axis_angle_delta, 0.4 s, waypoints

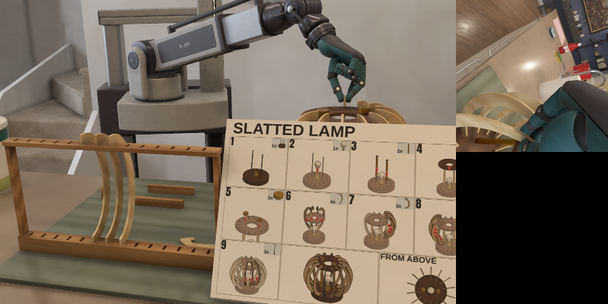R 570 478 1174, 43 -15 -89, 29 96 -2, 0, tips 14 41 122, 23 55 121, 6 56 123, -8 29 64, -17 31 57. Base. Camera 1697 202 1412, -95 1 -30, 2 100 -3

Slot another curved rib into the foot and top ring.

position: 0.0 0.0 -0.5; rotation: 0.52 0.38 -0.77 0.6; thumb: 0.1 1.1 -0.5; index: 0.0 -0.4 -0.1; middle: 0.0 -0.6 -0.3; ring: 0.0 0.0 -0.1; little: 0.1 0.0 0.1
base: 0.0 0.0 0.0
